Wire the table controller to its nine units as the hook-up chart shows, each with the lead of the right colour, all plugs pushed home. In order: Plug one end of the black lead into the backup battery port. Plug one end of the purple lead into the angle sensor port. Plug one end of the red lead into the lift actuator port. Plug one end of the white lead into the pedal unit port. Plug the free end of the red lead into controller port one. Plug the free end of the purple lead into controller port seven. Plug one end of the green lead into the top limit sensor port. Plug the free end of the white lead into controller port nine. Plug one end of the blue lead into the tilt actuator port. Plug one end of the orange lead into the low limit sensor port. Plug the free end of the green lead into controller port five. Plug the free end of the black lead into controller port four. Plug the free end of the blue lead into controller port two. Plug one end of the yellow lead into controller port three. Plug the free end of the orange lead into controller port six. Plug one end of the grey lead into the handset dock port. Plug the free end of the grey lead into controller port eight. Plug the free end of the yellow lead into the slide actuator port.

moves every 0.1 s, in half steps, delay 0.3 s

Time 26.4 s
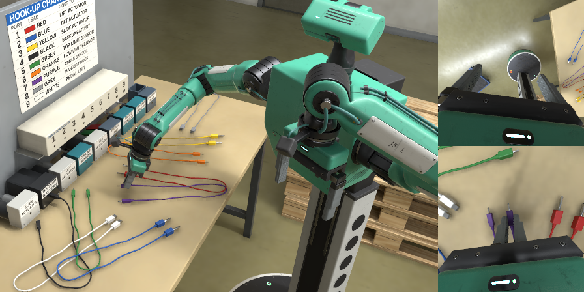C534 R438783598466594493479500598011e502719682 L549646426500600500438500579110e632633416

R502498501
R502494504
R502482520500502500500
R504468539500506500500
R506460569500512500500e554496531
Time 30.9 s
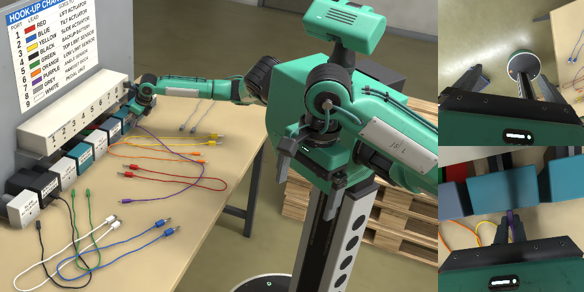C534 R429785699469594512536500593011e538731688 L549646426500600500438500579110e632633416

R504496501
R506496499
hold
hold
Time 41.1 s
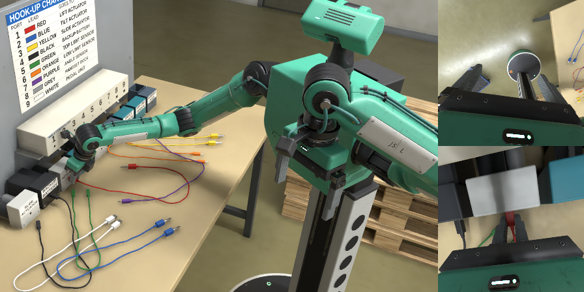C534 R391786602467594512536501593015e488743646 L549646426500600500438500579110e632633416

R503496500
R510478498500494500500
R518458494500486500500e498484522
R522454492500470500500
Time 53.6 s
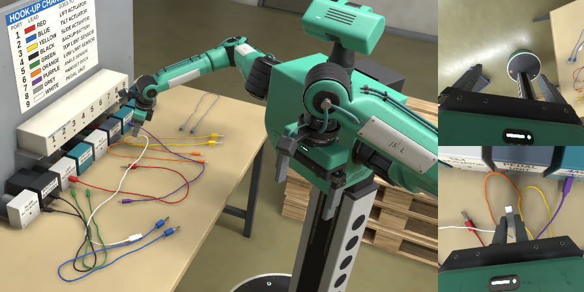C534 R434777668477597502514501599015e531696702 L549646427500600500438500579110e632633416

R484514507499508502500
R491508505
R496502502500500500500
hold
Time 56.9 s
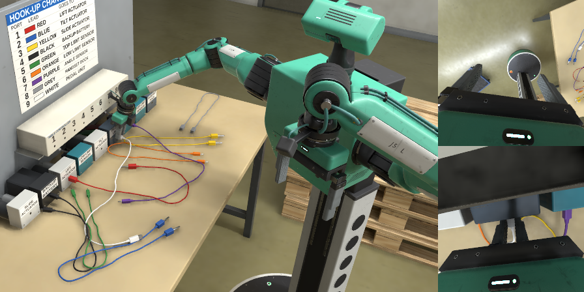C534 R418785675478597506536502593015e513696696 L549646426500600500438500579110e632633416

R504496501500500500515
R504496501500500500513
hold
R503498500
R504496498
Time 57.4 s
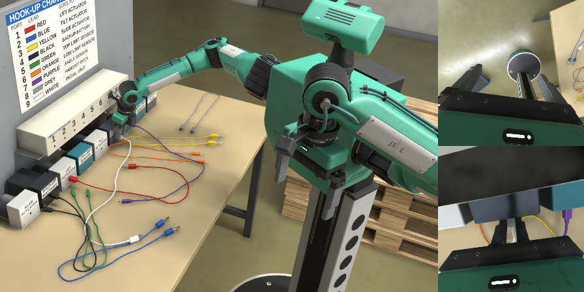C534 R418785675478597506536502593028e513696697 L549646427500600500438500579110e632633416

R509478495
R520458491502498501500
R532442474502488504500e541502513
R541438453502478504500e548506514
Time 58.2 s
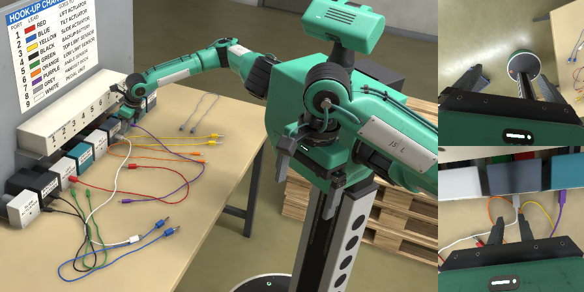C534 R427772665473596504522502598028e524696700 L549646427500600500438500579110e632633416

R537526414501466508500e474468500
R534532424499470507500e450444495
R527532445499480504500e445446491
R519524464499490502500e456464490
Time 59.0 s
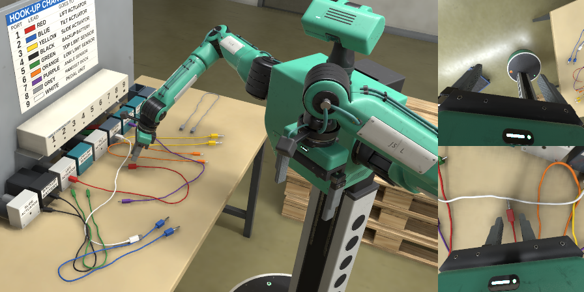C534 R438782636465594495485500599032e513685698 L549646426500600500438500579110e632633416

R500512500500498500500e478488492
R497526500e462478487
R497536500500496500500e454474483
R499538502e452478479
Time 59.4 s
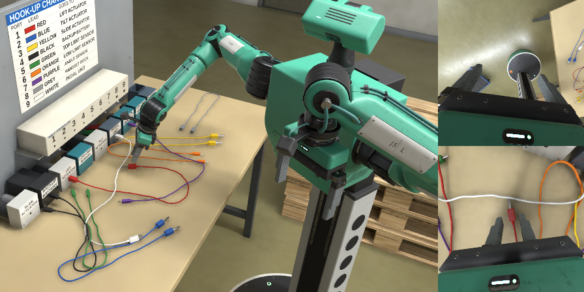C534 R438783636465594494485500599032e512684698 L549646427500600500438500579110e632633416

R503528500500498500500e463486482
R503516500e476490488
hold
hold
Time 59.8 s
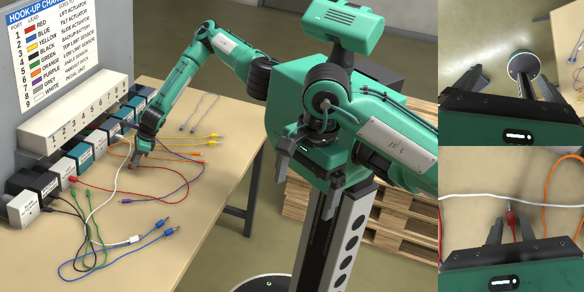C534 R437791636465594494483500598032e502679694 L548646427500600500438500579110e632633416

hold
R502498501500500500468
hold
hold
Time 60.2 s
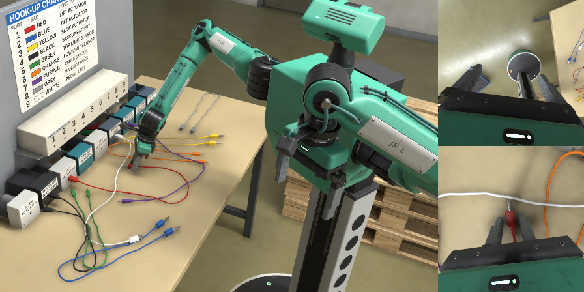C534 R438792636465594494482500598032e501679694 L549646427500600500438500579110e632633416

hold
R512498502
R527496504e509494505
R536484506e515482510
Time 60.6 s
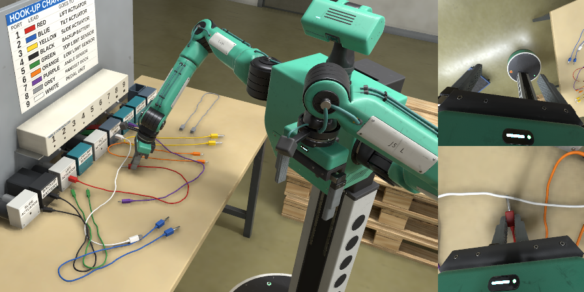C534 R438792636466594494482500598015e501679694 L549646427500600500438500579110e632633416

R539464506e527474514
R529452506e531472515 Le497496500
R513450500e525476510
R504462498e518486507
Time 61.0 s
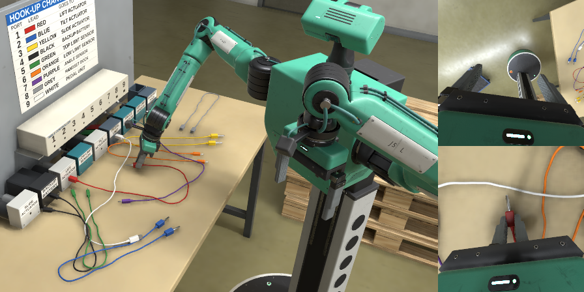C534 R443790637465594494482500598015e504677695 L549646427500600500438500579110e632633416

R500480500
hold
hold
hold
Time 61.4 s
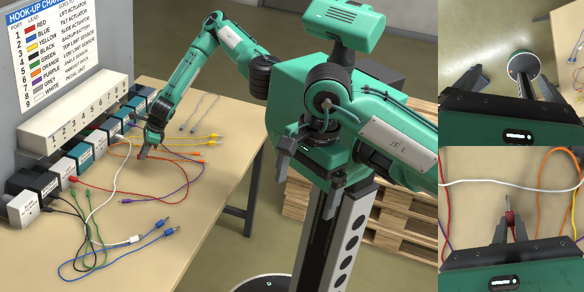C534 R446781637465594494482500598015e510672698 L549646426500600500438500579110e632632416

R497480495500502500500
R489460486500506500500
R479444472502512501500
R469434462502516501500
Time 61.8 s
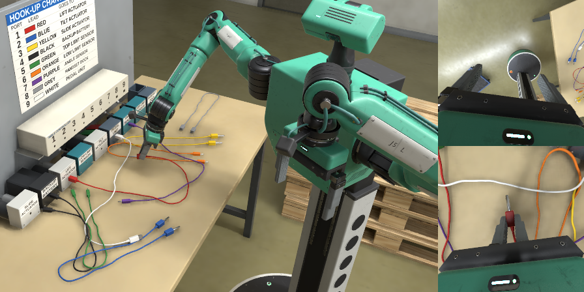C534 R445779637466594494483500599015e511672698 L549646427500600500438500579110e632632416

R461432450500518500500
R456438443499520502500e454518478
R450448438499520502500
R445454434500520500500
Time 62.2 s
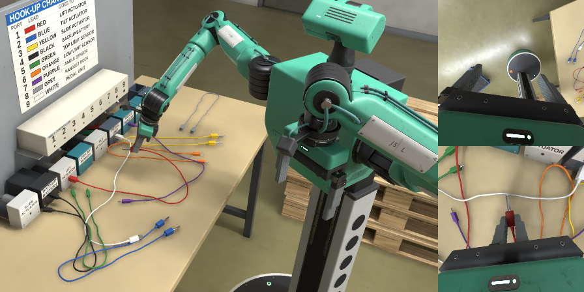C534 R438766629465594498494500600015e507672697 L549646427500600500438500579110e632632416

R442462432500520500500
R443470430499520502500
R442474429499518502500
R440474431499518502500
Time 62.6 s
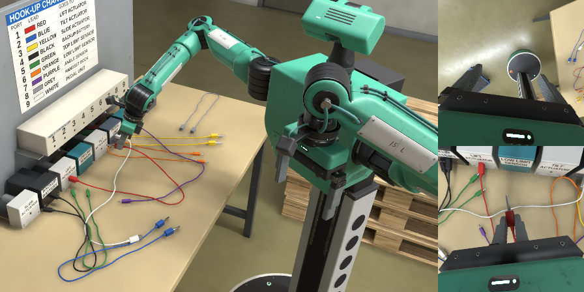C534 R426756614465594503510500599015e492675688 L549646427500600500438500579110e632632416

R435476437499520502500
R429482445500520503500e432498429
R424490466502518501500e445496434
R425496488500514500500e461498450
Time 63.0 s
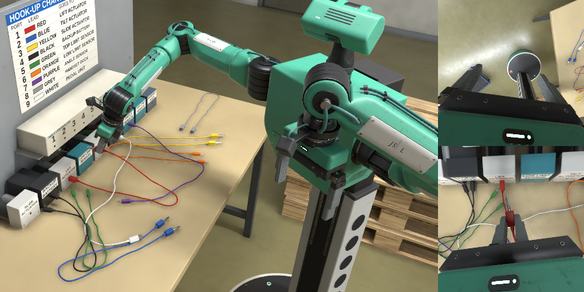C534 R414751601465594507523501597015e479676678 L549646426500600500438500579110e632632416

R442502502499508502500
R462502508
R478500511499502502500
R488498505
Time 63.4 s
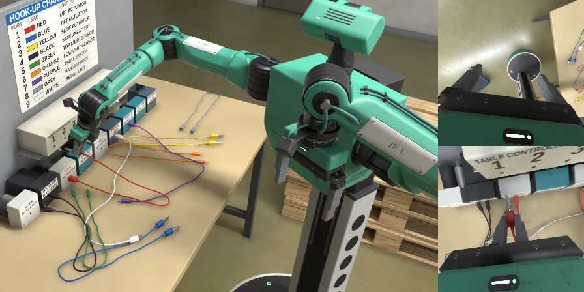C534 R397750594467594511535501594015e467676664 L549646426500600500438500579110e632633416

R496498502
hold
R502498501
hold
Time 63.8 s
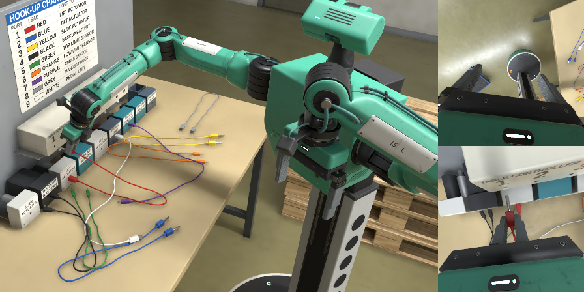C534 R392751596466594511536502593015e466676662 L549646427500600500438500579110e632633416

hold
hold
R497498503
R493498505
R492496506
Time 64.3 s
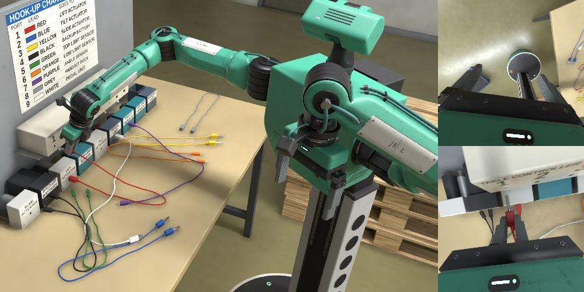C534 R392751596466594511536502593015e466676662 L549646427500600500438500579110e632633416

R492496504
R491498505
R491498505
R488498505
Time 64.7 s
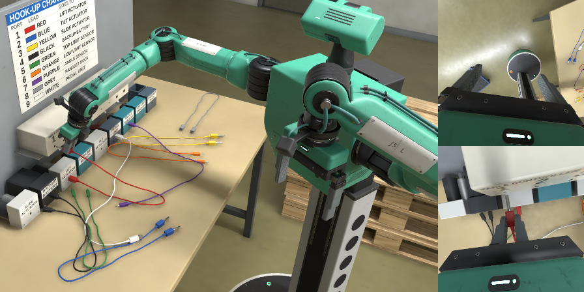C534 R390751597466594511536502593015e466676662 L549646426500600500438500579110e632633416

R482498509
R481498510
R481498510
R480498509
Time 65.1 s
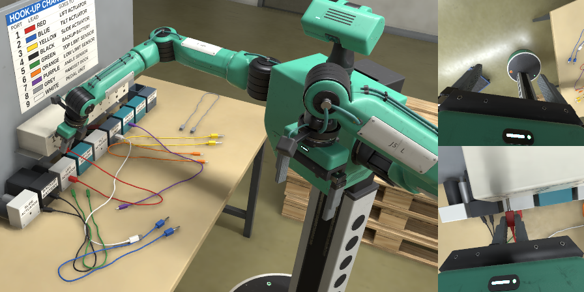C534 R387751598466594511536502593015e465677661 L549646426500600500438500579110e632633416

R478498511502500501500
R478498511
R484498507
R489498507
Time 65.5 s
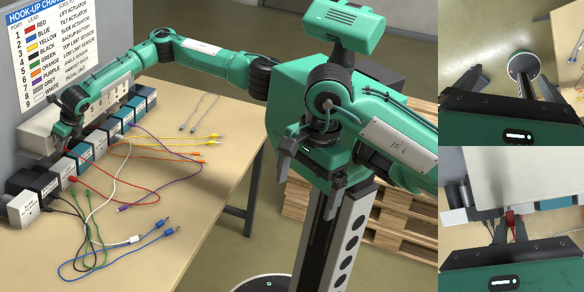C534 R384750599467594511536502593015e464677660 L549646426500600500438500579110e632633416

hold
R497498503
R504498501
hold
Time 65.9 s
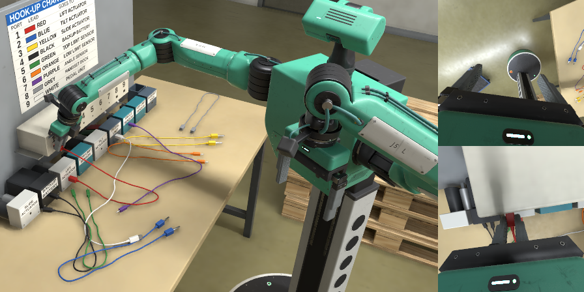C534 R382750600468594511536501593015e464677659 L549646426500600500438500579110e632633416

R504498501
hold
hold
R504498501500500500515
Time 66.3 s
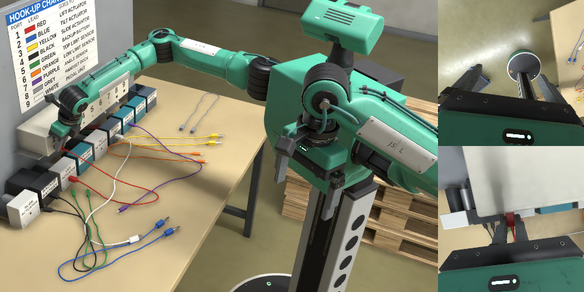C534 R382750600466594511536502593015e464677659 L548646427500600500438500579110e632633416

R504498501500500500513
hold
hold
R504494498
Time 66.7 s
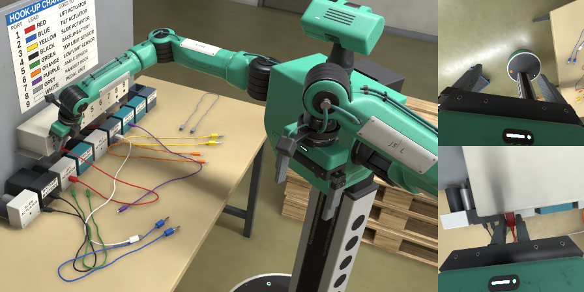C534 R382751600466594511536502593028e464677659 L549646426500600500438500579110e632633416

R511478496
R522460492500496500500
R548450482500482500500
R572454471501468498500
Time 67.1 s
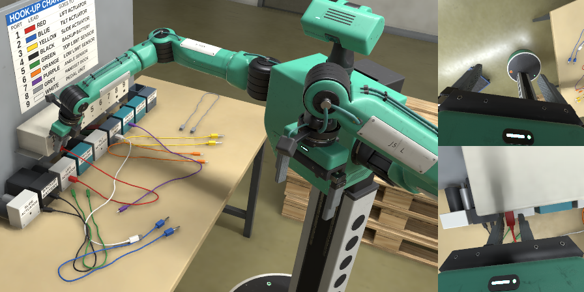C534 R383750600466594511536502593028e464677659 L549646427500600500438500579110e632633416

R592482464501454498500
R600518460501446498500e525500533
R600546460501444498500e518502525
R594564461500446497500e513506516
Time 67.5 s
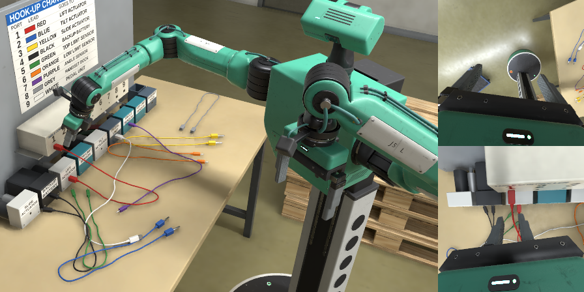C534 R394741595465594506519501598028e468675665 L549646427500600500438500579110e632633416

R589572464500446497500
R583574467501444498500
R579582469501442498500
R574584470501446498500
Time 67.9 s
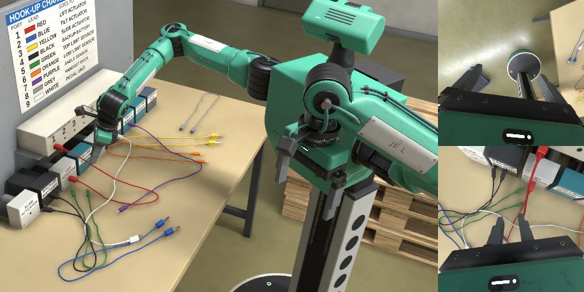C534 R415752586466594492477500597028e473676671 L549646426500600500438500579110e632633416

R567582475500452500500
R555574480498460499500
R537554486498474499500
R525532492500488500500
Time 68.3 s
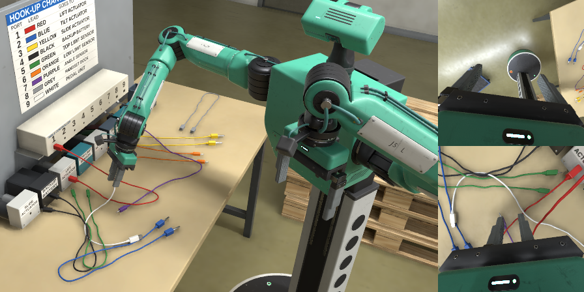C534 R433773578473594479436499576028e472680670 L549646426500600500438500579110e632632416

R514514496
Re492494491
R502498501500500500500
hold
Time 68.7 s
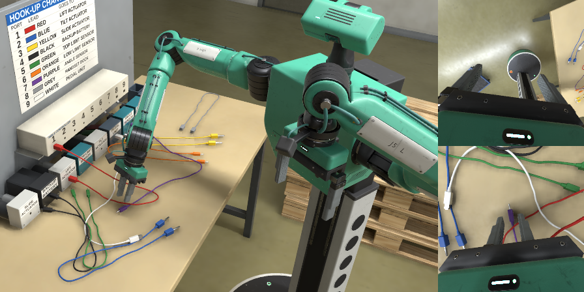C534 R439782576477594476426499568028e470682668 L549646426500600500438500579110e632632416

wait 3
R500496500
hold
hold
R502498501
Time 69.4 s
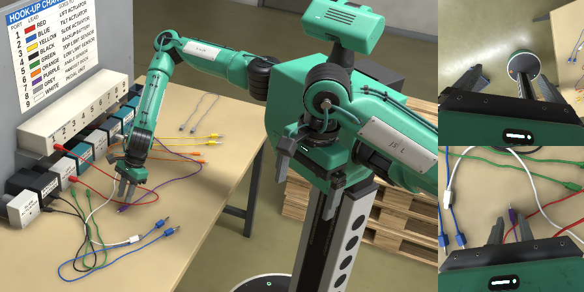C534 R439782576477594476426499568028e470681667 L549646426500600500438500579110e632632416

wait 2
R500512500507500495492
R501526498512500489500
R500534497513500487500
R500536500513500487500
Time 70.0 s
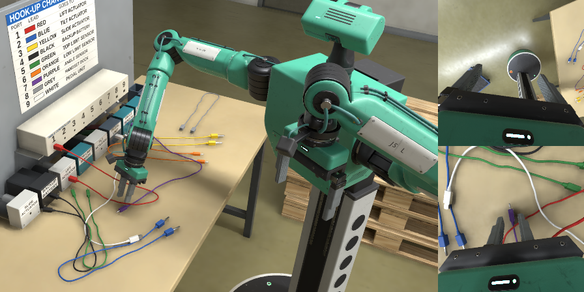C534 R439782576477595477426499568028e470681667 L549646427500600500438500579110e632632416

R503528500508500494500
R504518501
hold
R502500501500500500500
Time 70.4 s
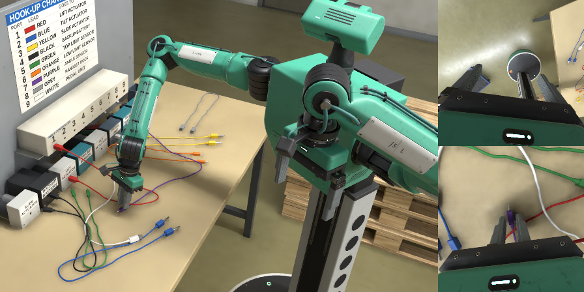C534 R438790575486598486426499568020e464684659 L548646426500600500438500579110e632632416

hold
R501498498500500500480
hold
hold
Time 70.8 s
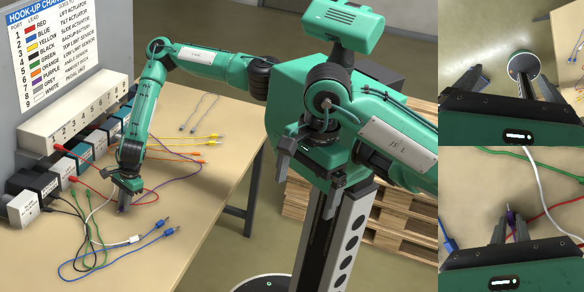C534 R439792576486598486426499568020e464685658 L549646427500600500438500579110e632632416

hold
R502488501
R502468501
R502454501
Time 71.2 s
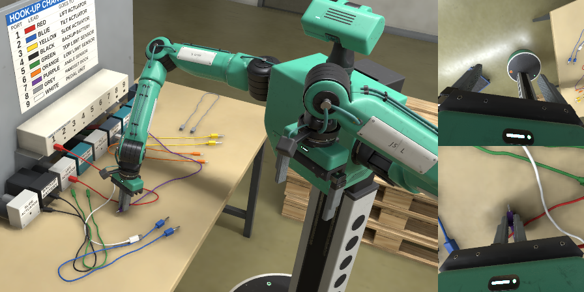C534 R439792575486598486426499568011e464685658 L549646426500600500438500579110e632632416

R502446501
R503456500
R503478500
hold
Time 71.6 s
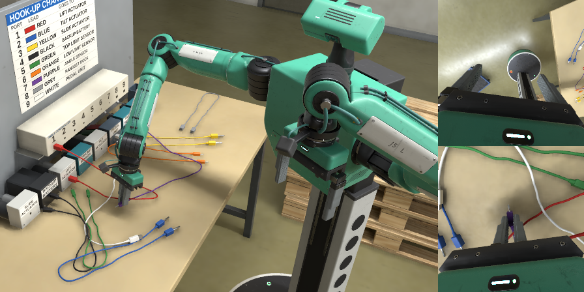C534 R439784576486598486426499568011e465683661 L549646426500600500438500579110e632632416

hold
hold
hold
R501480514500504500500
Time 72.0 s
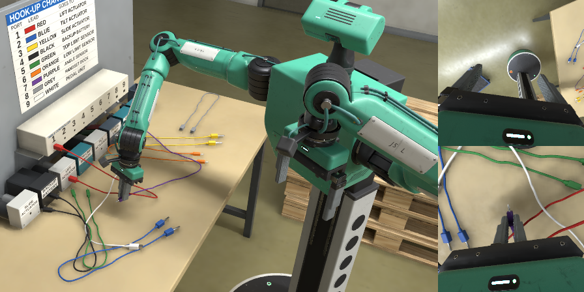C534 R439780576486598486426499568011e467682663 L549646426500600500438500579110e632632416

R499460530500510500500
R498440553500522500500
R497430573500530500500
R496430590500536500500
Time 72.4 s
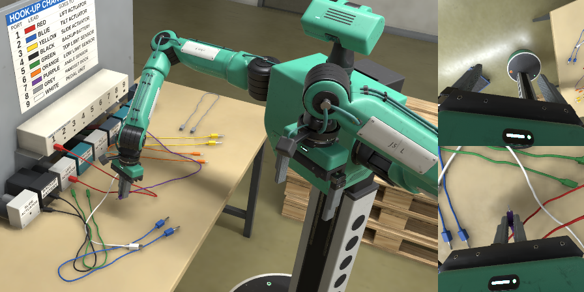C534 R438777578486598486428499569011e468681664 L549646426500600500438500579110e632632416

R495438604500538500500
R494450611500538500500
R493460616500538500500e587496561
R492470620500538500500e586500552
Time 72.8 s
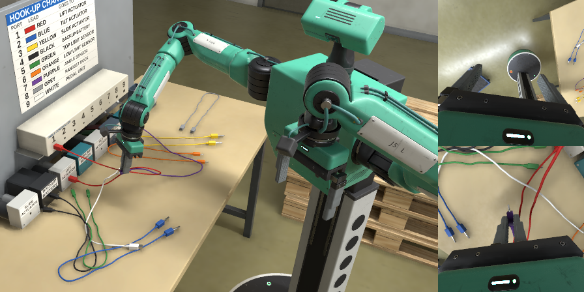C534 R437763595483598490447500585011e480677679 L549646427500600500438500579110e632632416

R492476623501538498500e583500544
R495478623501538498500e578502538
R494480621502538501500e573504531
R494480621502538501500
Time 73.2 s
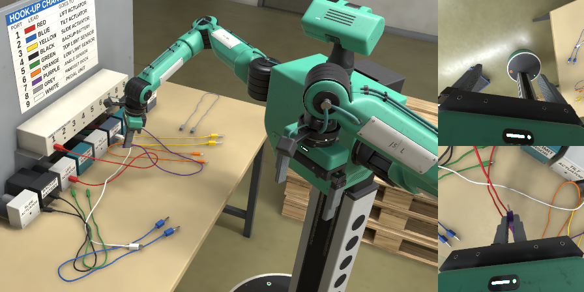C534 R436755621481598495473500596011e500676693 L549646427500600500438500579110e632633416

R492478623500540500500
R487480621500540500500e544500513
R478484616502536501500e528506507
R460492596503532500500e496504499
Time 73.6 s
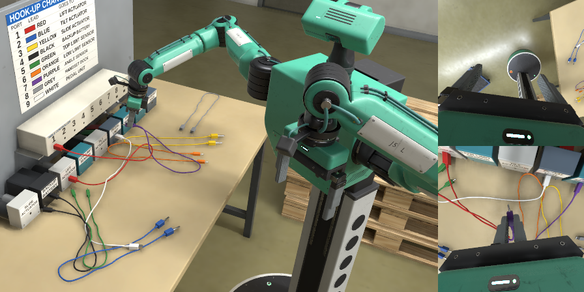C534 R434751649481598500503500600011e517676701 L549646427500600500438500579110e632633416

R446500572502528501500e466500491
R449504544502518501500e460502488
R463504524
R477500512502502501500
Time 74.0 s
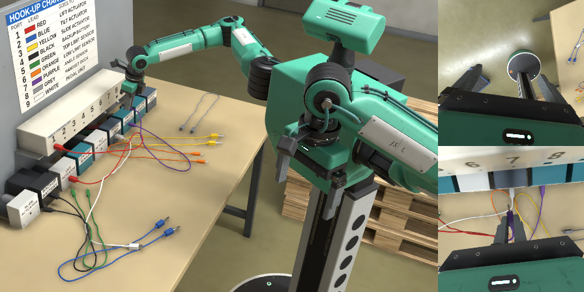C534 R427748672482598505530500596011e524676702 L549646427500600500438500579110e632633416

R488498505
R496498502
hold
hold
